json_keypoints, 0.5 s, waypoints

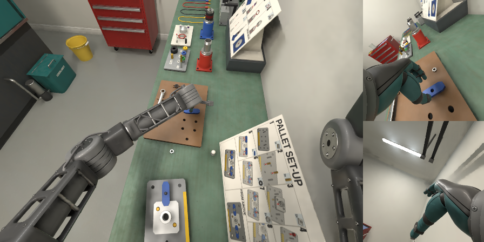R 604 -151 1692, 90 23 -37, 38 -1 92, 96, tips 15 -12 123, 21 106 124, 4 106 125, -13 107 122. L 677 9 968, -1 0 -100, -100 -6 1, 42, tips 15 -19 125, 24 -76 125, 7 -76 125, -10 -40 66. Base. Head 6 60. Camera 226 7 1597, 49 5 -87, 11 -99 0
{"right": {"points": [496.5, -178.8, 1736.5, 582.3, -150.6, 1638.5, 626.7, -151.8, 1745.7], "thumb": [15.0, -12.0, 123.1], "index": [21.1, 105.7, 124.2], "middle": [4.0, 106.4, 125.3], "ring": [-12.5, 106.7, 121.6]}, "left": {"points": [678.0, 9.1, 1088.3, 646.5, 6.7, 968.5, 708.3, 10.4, 968.2], "thumb": [14.6, -18.7, 124.7], "index": [24.1, -75.5, 125.5], "middle": [6.6, -75.6, 125.4], "ring": [-10.0, -40.2, 65.7]}, "base": [0.0, 0.0, 0.000], "head": [0.110, 1.050]}

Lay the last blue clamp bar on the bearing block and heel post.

{"right": {"points": [496.5, -178.7, 1736.5, 582.3, -150.5, 1638.6, 626.6, -151.6, 1745.8], "index": [21.1, 105.6, 124.3], "ring": [-12.6, 106.7, 121.6]}, "left": {"points": [677.0, 3.2, 1049.8, 645.7, 0.8, 929.9, 707.5, 4.4, 929.7], "thumb": [14.8, -18.5, 124.7], "index": [24.1, -75.6, 125.4], "middle": [6.6, -75.8, 125.4], "ring": [-10.0, -40.2, 65.8]}}
